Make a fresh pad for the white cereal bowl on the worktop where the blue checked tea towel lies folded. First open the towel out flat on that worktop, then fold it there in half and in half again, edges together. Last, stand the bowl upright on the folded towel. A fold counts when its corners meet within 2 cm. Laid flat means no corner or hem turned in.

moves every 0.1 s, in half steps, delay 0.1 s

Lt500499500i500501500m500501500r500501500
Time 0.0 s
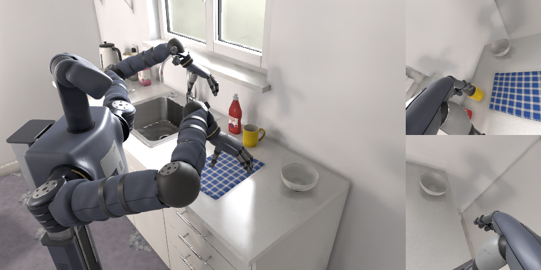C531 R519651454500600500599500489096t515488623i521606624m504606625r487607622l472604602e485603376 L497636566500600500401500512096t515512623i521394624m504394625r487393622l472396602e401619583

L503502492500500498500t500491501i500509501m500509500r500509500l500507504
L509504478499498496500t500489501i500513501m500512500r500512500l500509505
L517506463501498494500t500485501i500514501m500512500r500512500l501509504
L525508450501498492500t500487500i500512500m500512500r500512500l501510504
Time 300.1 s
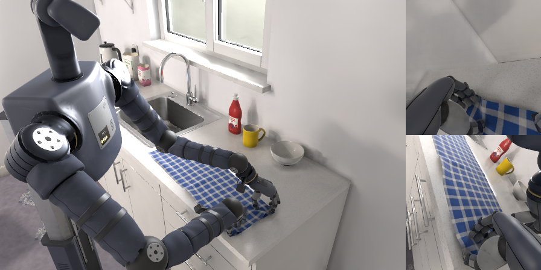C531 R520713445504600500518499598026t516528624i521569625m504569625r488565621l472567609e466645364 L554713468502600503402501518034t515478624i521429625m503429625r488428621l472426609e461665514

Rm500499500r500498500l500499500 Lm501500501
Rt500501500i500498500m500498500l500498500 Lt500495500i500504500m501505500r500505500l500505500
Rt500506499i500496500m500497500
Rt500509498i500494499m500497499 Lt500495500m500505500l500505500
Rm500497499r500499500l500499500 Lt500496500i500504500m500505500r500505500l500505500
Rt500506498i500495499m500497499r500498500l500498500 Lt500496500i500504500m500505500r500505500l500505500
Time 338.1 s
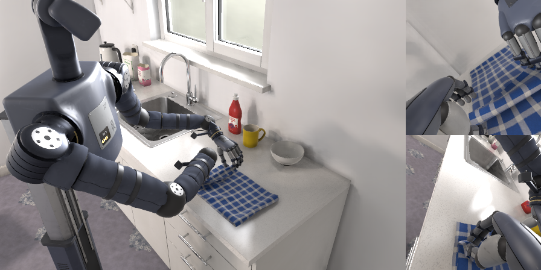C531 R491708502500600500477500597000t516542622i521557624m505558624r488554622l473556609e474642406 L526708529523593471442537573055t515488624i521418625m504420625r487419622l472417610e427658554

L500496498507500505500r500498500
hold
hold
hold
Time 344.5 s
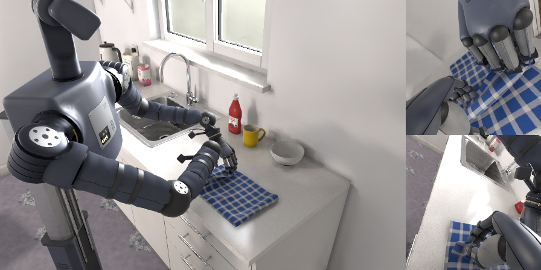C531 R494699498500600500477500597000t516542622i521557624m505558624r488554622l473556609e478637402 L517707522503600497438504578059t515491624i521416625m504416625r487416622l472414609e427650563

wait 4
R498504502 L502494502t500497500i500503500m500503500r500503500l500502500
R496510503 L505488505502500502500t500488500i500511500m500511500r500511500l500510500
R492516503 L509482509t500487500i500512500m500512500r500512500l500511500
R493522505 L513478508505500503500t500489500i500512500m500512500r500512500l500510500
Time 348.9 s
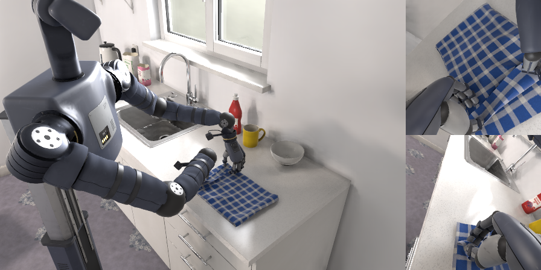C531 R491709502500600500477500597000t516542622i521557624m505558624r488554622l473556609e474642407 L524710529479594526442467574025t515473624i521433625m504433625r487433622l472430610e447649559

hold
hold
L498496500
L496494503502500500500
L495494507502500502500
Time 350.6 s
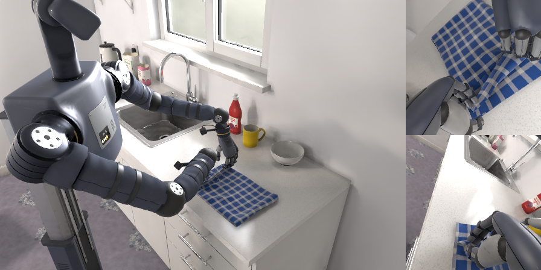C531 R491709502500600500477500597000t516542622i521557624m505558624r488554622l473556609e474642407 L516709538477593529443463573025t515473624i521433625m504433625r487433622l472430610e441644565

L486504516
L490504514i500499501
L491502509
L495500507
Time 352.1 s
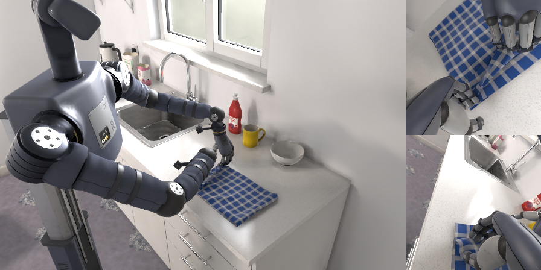C531 R490708502500600500477500597031t515525624i521571625m504570625r488570622l472571610e474641407 L512710542477593529443463573026t515473624i521432626m504433625r487433622l472430610e437642568

hold
hold
hold
R500498502
hold
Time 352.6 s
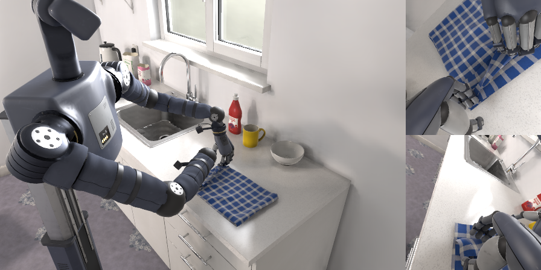C531 R490708502500600500477500597043t514518624i521575625m504576625r488576622l472578609e474641407 L512710542477593529443463573026t515473624i521432626m504433625r487433622l472430610e437642568

R498498500
hold
hold
R502490500t501502500i500499500m500499500r500498500l500497500 L500492500500500498500
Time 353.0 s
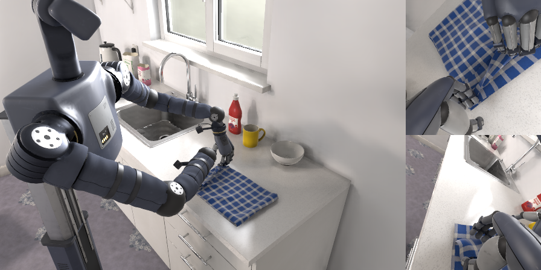C531 R490708502500600500477500597043t514518624i521575625m504576625r488576622l472578609e474641407 L512710542477593529443463573026t515473624i521432626m504433625r487433622l472430610e437642568

R502478498t501510500i500491500m500491500r500489500l500489500 L500484500497500496500
R503464493t500512500i500489500m500489500r500487500l500487500 L498472502495500495500
R506458487500498500500t500511500i500489500m500489500r500487500l500487500e519478479 L496464501491500495500
R517462475500496500500t500510500i500493500m500490500r500494500l501495500 L490464497489500494500
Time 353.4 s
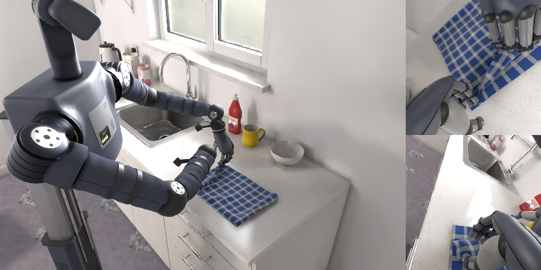C531 R491704502500600500477500597029t515525624i521568625m504569625r487567622l472569609e476640405 L512706542479594527442466574026t515473624i521432626m504433625r487433622l472430610e436640570

R529474463500496500500t500502500i500496500m500495500r500496500l501496500 L483470494489500492500
R536484454500496502500t500502500i500496500m500496500 L478478489493500493500
R537492450500496502500i500499500m500499500 L475488481493500497500
R537498452500494500500t500505498i500498499 L474492477493500497500
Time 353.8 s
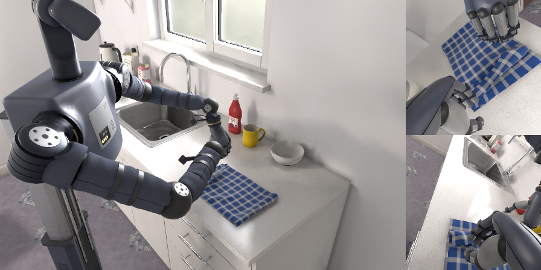C531 R496697494500600500474500597014t515532624i521561625m504561625r488560622l473562609e479636399 L509700541484597520440475576026t515473624i521432626m504433625r487433622l472430610e430636574

R539500452t500501500i500499500 L472492476495500497500
R539500452500496500500t500504499i500497499m500499499 L470492474495500497500
R539500452500496500500t501506499i500496499m500498499 L470494472495500497500
R541500452498496500500t500500501i500500501m500499501 L467496470495500497500e469504498
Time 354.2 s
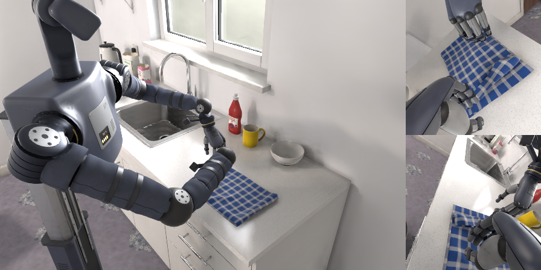C531 R505697484500600500471500596010t515534624i521559625m504560625r488560622l473561609e480636393 L504698535487598516439479577026t515473624i521432626m504433625r487433622l472430610e424634575

R539500452500494500500t500499500i500501500m500500501 L467500468495500497500e467506497
R537504452500494500500t499496502i500503501m500501501 L461506465495500497500
R537510452500494500500t500498501i500501500 L456510464495500497500
R538518456500494500500 L454514464495500497500
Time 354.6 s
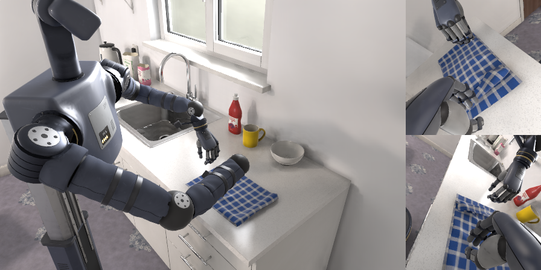C531 R514697473500600500467500594008t515536624i521558625m504559626r488560622l473561609e480634389 L496698528490599513439484577026t515473624i521432626m504433625r487433622l472430610e417634575

R536524458500494500500 L455520466496500499500
R533524461500494500500 L454526464496500499500
R529524465498496500500 L456528464
R522520471498496500500 L463522469498500498500
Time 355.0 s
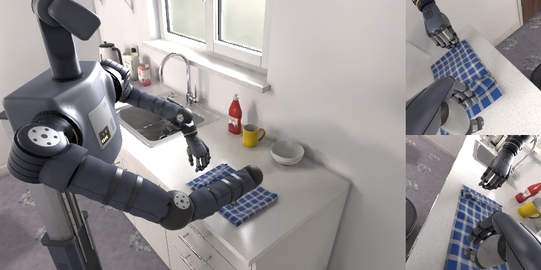C531 R522702464500600501463499593010t515534625i521559625m504560626r488560622l473561609e480635390 L486702520492599510438488578026t515473624i521432626m504433625r487433622l472430610e409636573

R517516475500496498500 L470514476
R510510484 L479510483498500498500
R507506491 L488508490
L495504495
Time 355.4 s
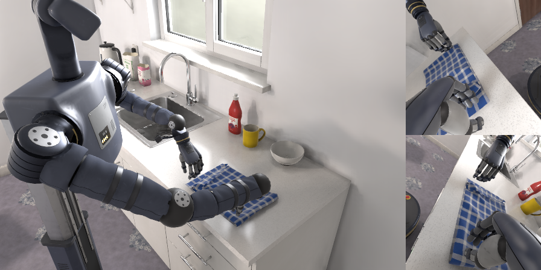C531 R526706458500600500460500592010t515534625i521559625m504560626r488560622l473561609e480635392 L480706514494599508438490578026t515473624i521432626m504433625r487433622l472430610e403639570

hold
hold
R498502500e504492499 L502502500
R494502503e506492497 L502504498
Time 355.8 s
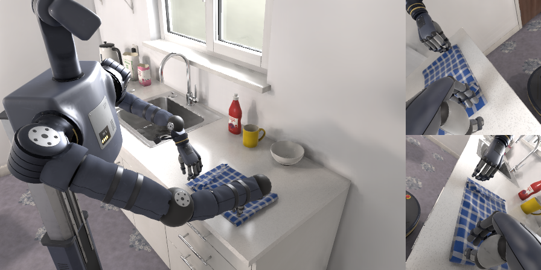C531 R527706458500600500460500592010t515534625i521559625m504560626r488560622l473561609e480635392 L479707514494599508438490578026t515473624i521432626m504433625r487433622l472430610e403639569

R493504505m500499500e504496497 L500508498498500498500
R491508507e502500502 L500512498
R491510505e500502502 L500514498498500498500
R491512505e499506504 L500514498497500496500
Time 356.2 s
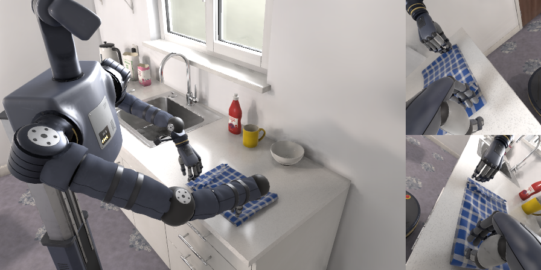C531 R525707459500600500460500592010t515534625i521559625m504559626r488560622l473561609e481633392 L479708513494600507438491578026t515473624i521432626m504433625r487433622l472430610e402640569

R492514503e497508507 L498514500497500496500
R494516503e497508508 L500514502498500498500
R498514500e497506507 L500512500498500498500
R498512498e499506504 L500510500
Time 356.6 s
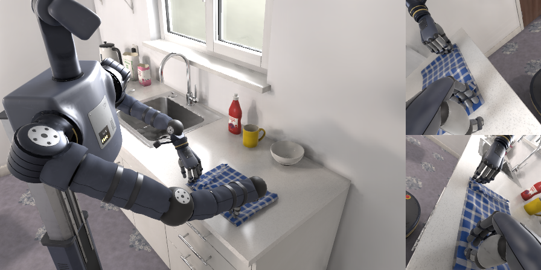C531 R524710460500600500460500592010t515534625i521559625m504559626r488560622l473561609e480635393 L479712513496600505438494578026t515473624i521432626m504433625r487433622l472430610e401640568

R498508498e499504504 L500508500
R498506498e501502504 L500506498
Re500502502
L498506502i500499500
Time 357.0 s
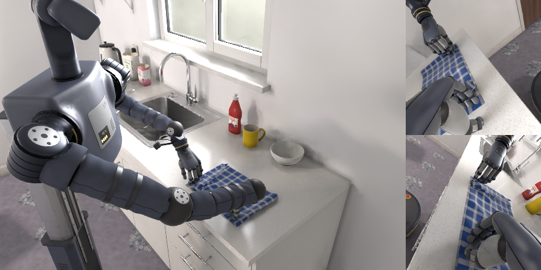C531 R523712460500600500460500592010t515534625i521559625m504559626r488560622l473561609e479635394 L480713513497600504438495578025t515473624i521434625m504433625r487433622l472430610e401641567

hold
R502500500 Li500498500
hold
Li500498500
hold
R500502500 Lm500499501
R498502500t499500499 Li500498501
hold
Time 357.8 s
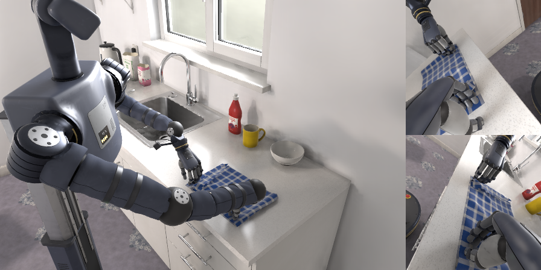C531 R523712460501600500460500592009t515535625i521559625m504559626r488560622l473561609e479636394 L480713513497600504438495578025t515473624i521433625m504433625r487433622l472430610e401641567

hold
L498506500500500502500
hold
Rt501500501 Li500497501
Rt501502500i500499500m500498500r500494500l500494500 Lm501499501
R502502498t501506499i500497499m500497499 L496506503
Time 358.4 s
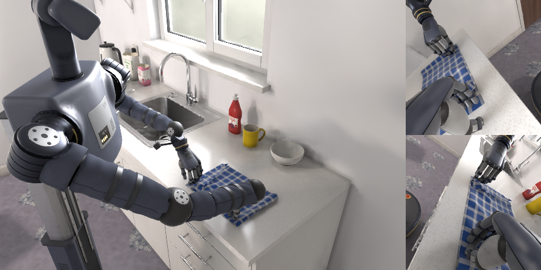C531 R523713460500600500460500592009t515534624i521559625m504559626r488560622l473561609e479636393 L480713513497600504438496578025t515473624i521434625m504433625r487433622l472430610e401641567

R503502495t501505498r500494499l500494500 L497506505
R505500495t500502499 L495506505i500497501
R507500493t500499500 L493508507m500499500
R505498495t500497501i500501501r500499500 L493508507
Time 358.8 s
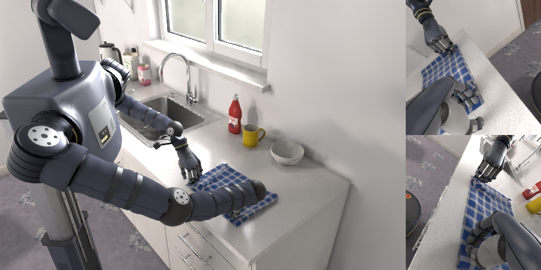C531 R524713459500600500460500592002t516539623i521557624m504556625r487553621l473555609e479636394 L479713513497600503438496578026t515473624i521432626m505433626r487433622l472430610e401640568

R506498497 L493508507m499499500
R506500499 L495508507m499500500
Li500501500
Li501502499
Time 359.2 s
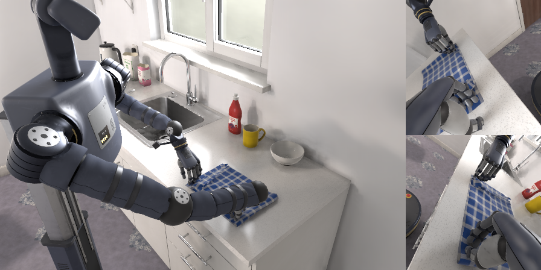C531 R525713458500600500460500592004t516537623i521558625m504556625r487552621l473554609e480635394 L479713514498600503438496578028t515473624i521430626m504431626r487433622l472430610e400639568

Rt499498501 Lm500501500
Li500502499
Rl500499500 Lm500501500
Rr500499500 Li500502500m500501500
R502502500 L496508503i500503500
R502504500t500499500 L496510503m500502500
R502502500 L495510505
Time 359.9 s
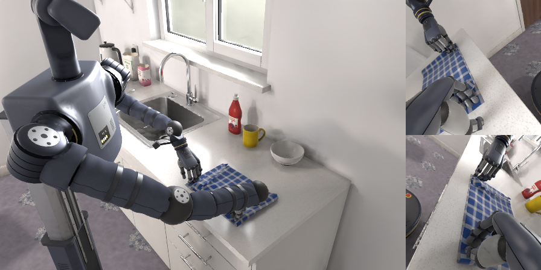C531 R525713458501600500460500592005t515537624i521558625m504556625r487551621l473554609e480635394 L479713514498600503438496578026t515473624i521432625m504432625r487433622l472430610e400639568

R504502497
R505502495 L493510507
R505502493 L493510509i500503500
R505502493 L493508509
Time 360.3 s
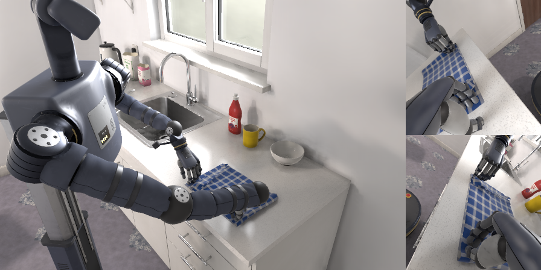C531 R526713457500600500460500592004t516538623i521558625m504556625r487551621l473554609e480635395 L478713514498600503438496578026t515473624i521432625m504433625r487433622l472430610e400639568

R505502493 L493508507m500501499
hold
R502502500
L495508505i500504499m500499500
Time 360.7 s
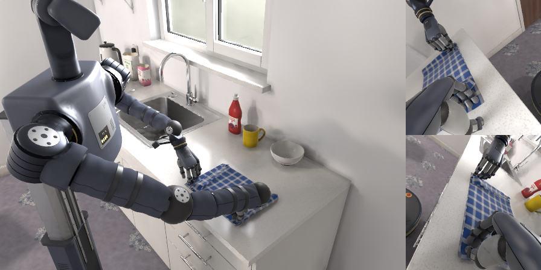C531 R526713456500600500460500592004t515538623i521558625m504556625r487551621l473554609e480635395 L478713515498600503438496578026t515473624i521432626m504434625r487433622l472430610e400638569

Lm500499501
Li499505499
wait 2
L497498505m500499500
L497488505505500503500i500504499
L502474500505500503500i501501500e501498504
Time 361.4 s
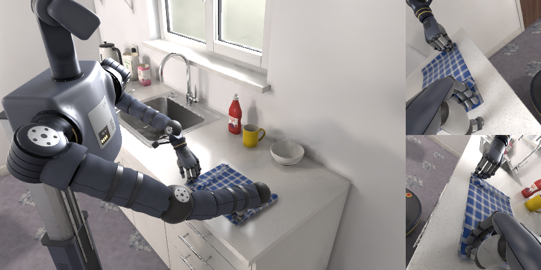C531 R526713456501600500460500592004t515537623i521558625m504556625r487551621l473554609e480635395 L477712515497600504438495578024t515473624i520435625m504433625r487433622l472430610e400638569

L507464493505500503500i501497500e509502505
L514460482507500507500e525510502
L520464473509500507500
L523472464509500507500i500499501
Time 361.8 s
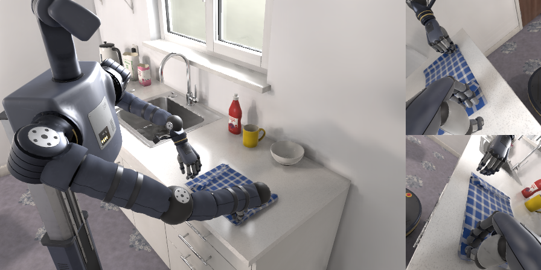C531 R526713456501600500460500592004t516537624i521557625m504556625r487551621l473554609e480635394 L479705514494600508438490578025t515473624i521434625m504433625r487433622l472430610e402639570

R500502500 L524480460509500507500
L524486460509500507500
L524492458507500507500
L528498457507500507500
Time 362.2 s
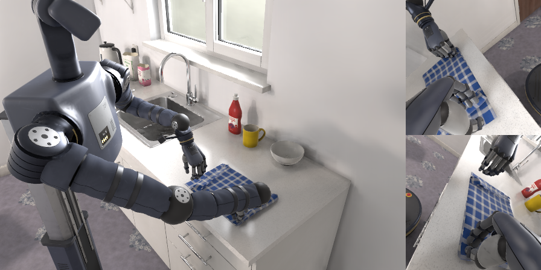C531 R527713456501600500460500592004t516537624i521557625m504556625r487551621l473554609e480635394 L484701506489598515439481577026t515473624i521433626m504433625r487433622l472430610e413646566

L530502457507500505500
L530506457507500503500
L528506459505500503500
L525506466505500503500
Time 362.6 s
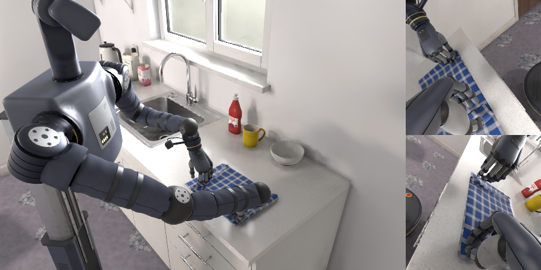C531 R527713456501600500460500592004t516537624i521557625m504556625r487551621l473554609e480635394 L490701497484597520440475576026t515473624i521433626m504433625r487433622l472430610e425655558

L519506475503500504500
L512504484502500502500
L507502493
L504500497
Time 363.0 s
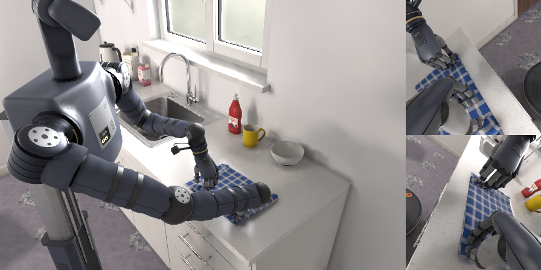C531 R527713456500600500460500592004t516537624i521557625m504556625r487551621l473554609e480635394 L494702491482596523440471575026t515473624i521433626m504433625r487433622l472430610e432659552

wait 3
Lt500501500i500499500
Lt500507501i499491501m500506496r500503499
Lt500517502i497480502m501518481r501517488l503510496
Lt500529500i496467499m502521465r502525470l507527482
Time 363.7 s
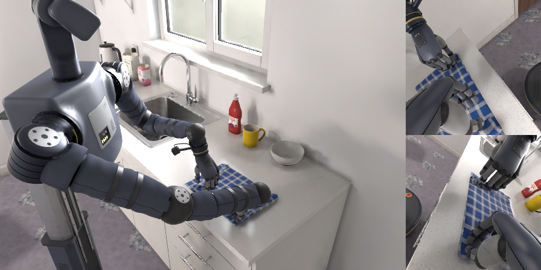C531 R527713456500600500460500592004t516537624i521557625m504556625r487551621l473554609e480635394 L495702491482596523440471575030t515477625i521428626m504436623r487434621l472430610e432659551

Lt500531498i495470497m502516458r503524454l507531463
Lm501506470r502511458l502520458
Lt500512498m500502487r501503478l501505469
Lm500501494l500497487
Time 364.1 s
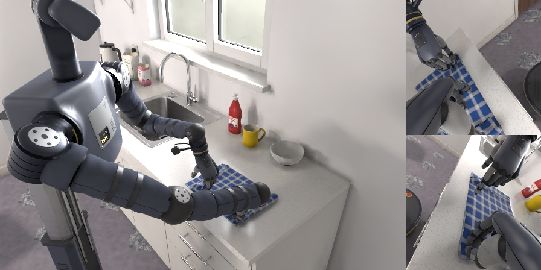C531 R527713456500600500460500592004t516537624i521557625m504556625r487551621l473554609e480635394 L495702491482596523440471575068t515509624i516396624m506456578r490461572l478463569e432659551

Lr500499496l501499495
hold
Lr500499497
hold
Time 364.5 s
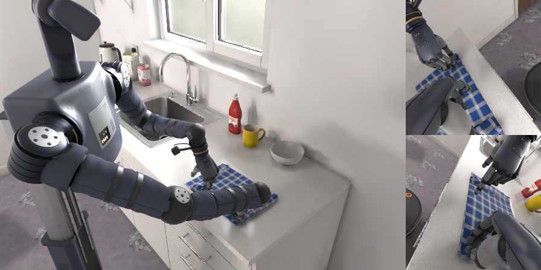C531 R527713456500600500460500592004t516537624i521557625m504556625r487551621l473554609e480635394 L495702491482596523440471575070t515512623i515396624m506457574r490460566l479461560e432659551

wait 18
L502506500t500487501i500508501
L502510498t500484501i500512501
L500516498t500485501i500512501
L498520498498500500500t500488500i500506499
L498520498498500498500t500487500i500507499
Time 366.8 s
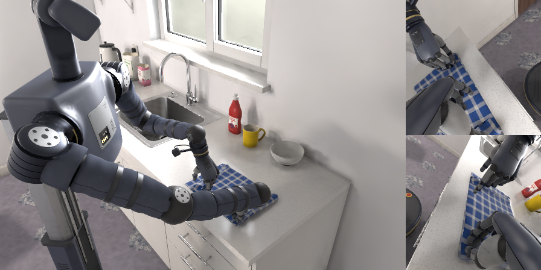C531 R527713456500600500460500592004t516537624i521557625m504556625r487551621l473554609e480635394 L495704491482596523440471575049t515497624i515409626m506457574r490460566l479461560e432660551

L500516498t500487500i500509499
L500512500t500489500i500510500
L500508500t500491500i500512500
Lt500492500i499512500
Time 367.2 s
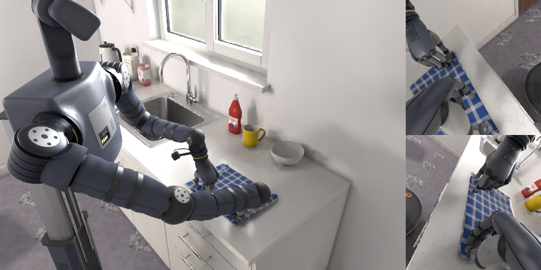C531 R527713456501600500460500592004t516537624i521557625m504556625r487551621l473554609e480635394 L494708491483596522440472575031t515483625i515418625m506457574r490460566l479461560e430660551

Lt500492500i500512500
Lt500499499i500504499
Lt501493498i501508498m500500498r500499498l500500498
L500500500t500497500i500505500m500499500r499500500l500499500
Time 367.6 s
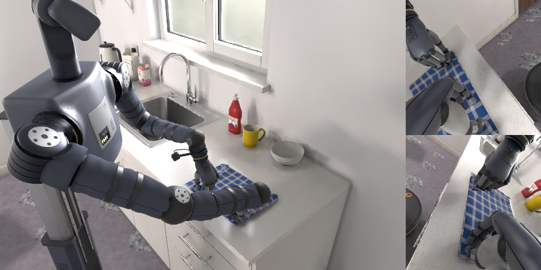C531 R527713456500600500460500592004t516537624i521557625m504556625r487551621l473554609e480635394 L494708491483596522440472575015t515474624i515431625m506457574r490460566l479461560e430660551

L498504500498500498500t500498501i499502501
L498506502495500497500t499499501i499501501r500500501l500500501
L495506507493500495500t500498499i500503499
L492506511493500495500t500492498i501508498m500500498r500500498l500500498
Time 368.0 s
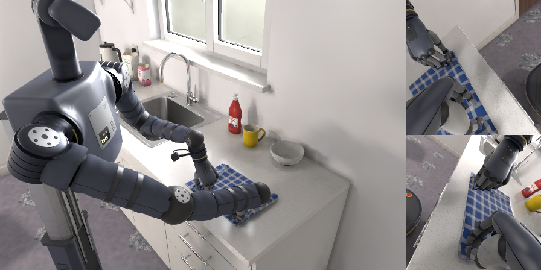C531 R527713456500600500460500592004t516537624i521557625m504556625r487551621l473554609e480635394 L494709491484597520440474576012t515472624i515434626m506456574r490460566l479461560e428660551

L490508514495500497500t500499500i500501500m500500501r499500500l501500500
L490508514m500500501r500500501l500500501
L488506514t500504501r500500501l500500501
L486502516
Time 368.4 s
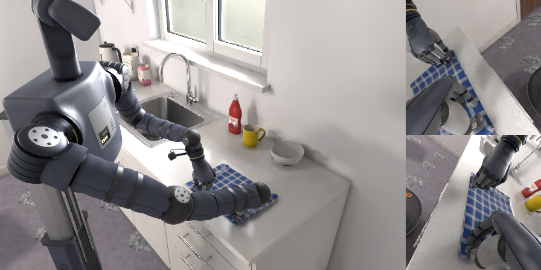C531 R526713456501600500460500592004t516537624i521557625m504556625r487551621l473554609e480635394 L492711493487598517439479576007t515469624i515437625m506456574r490460566l479461559e424658554

L488502516
L488504514
L486502514
L484500514502500502500
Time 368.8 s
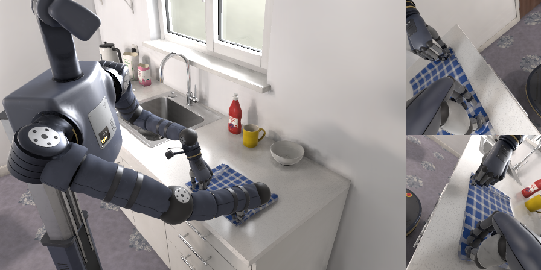C531 R526713456500600500460500592004t516537624i521557625m504556625r487551621l473554609e480635394 L489711497487598517439479576010t515471624i515436625m506456574r490460566l478461560e421655558

L486498514e485492508
L488500514
L490500512
L494500511
